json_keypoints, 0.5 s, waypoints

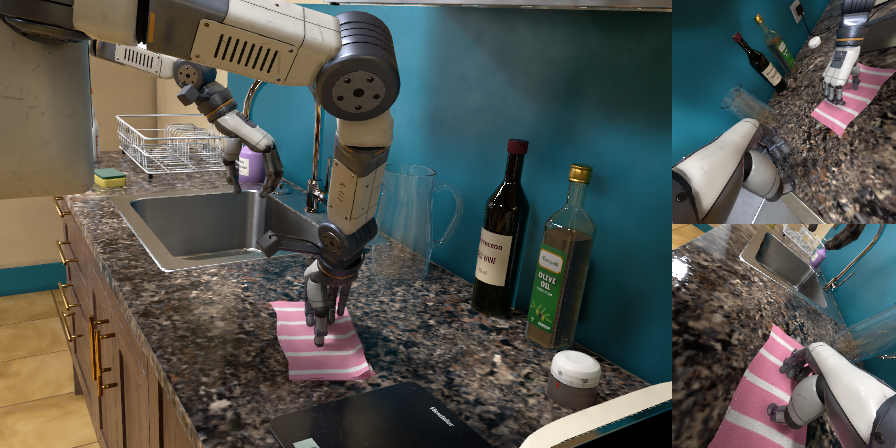R 418 -31 15, 0 0 -100, 35 94 0, 47, tips 15 15 124, 21 77 125, 4 77 125, -12 78 122, -27 80 109. L 407 220 173, 0 0 -100, -82 57 0, 32, tips 15 -23 124, 21 -70 125, 4 -70 125, -13 -70 121, -28 -72 109. Camera -14 -786 466, 49 82 -31, 87 -49 7
{"right": {"points": [418.2, -30.9, 135.0, 406.4, -62.0, 15.0, 429.6, 0.5, 15.0], "thumb": [15.2, 14.9, 124.3], "index": [20.8, 76.8, 125.1], "middle": [4.0, 76.5, 124.9], "ring": [-12.2, 77.5, 121.7], "little": [-27.2, 79.9, 109.2]}, "left": {"points": [406.1, 220.0, 292.9, 385.4, 234.7, 172.8, 427.9, 205.2, 173.0], "thumb": [15.0, -23.2, 123.9], "index": [21.0, -69.8, 125.1], "middle": [3.6, -70.0, 125.3], "ring": [-12.5, -70.3, 121.5], "little": [-28.0, -72.3, 109.1]}}

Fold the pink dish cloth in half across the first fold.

{"right": {"points": [418.1, -31.4, 131.0, 408.0, -56.8, 11.1, 426.8, -6.3, 10.9], "thumb": [15.1, 22.0, 124.4], "index": [20.8, 70.2, 125.7], "middle": [4.0, 72.1, 125.6], "ring": [-12.2, 72.5, 121.7], "little": [-27.2, 74.9, 109.2]}, "left": {"points": [407.0, 219.9, 292.6, 386.1, 234.7, 172.5, 428.8, 205.1, 172.7], "thumb": [15.1, -22.9, 124.0], "index": [20.9, -70.7, 125.3], "middle": [4.1, -70.6, 125.1], "ring": [-12.5, -70.4, 121.4], "little": [-27.9, -72.4, 109.1]}}
